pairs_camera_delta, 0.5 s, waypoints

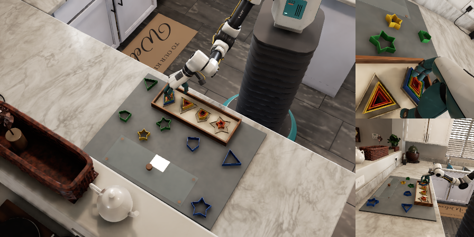R -3 -118 1919, -1 53 85, -95 27 -18, 66, tips 15 6 124, 23 87 125, 6 87 125, -10 41 65, -22 39 59. Base. Camera 1642, 1 -53 -85

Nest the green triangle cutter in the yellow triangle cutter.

position x=-91 y=-55 z=+34 rotation rx=+0.0 ry=-20.0 rz=-32.8 grip=+1 thumb thumb_x=+0 thumb_y=+0 thumb_z=+0 index index_x=+0 index_y=+1 index_z=+0 middle middle_x=+0 middle_y=+0 middle_z=+0 ring ring_x=+0 ring_y=-1 ring_z=+1 little little_x=+1 little_y=+0 little_z=-1 | base forward=+0 left=+0 turn_left=+0.0
